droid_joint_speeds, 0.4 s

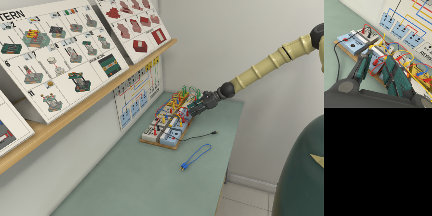R joints 130 46 25 110 69 -8 29, 819 -213 950, 57 62 -53, 78 -61 12, 36. Torso joints 599. Base. Camera 14 616 1647, 69 -52 -51, -63 -77 -6

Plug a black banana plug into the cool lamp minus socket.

[0.05, -0.33, -0.11, -0.01, 0.90, 0.64, -0.85, 0.68, 0.000, 0.000, 0.000, 0.000]
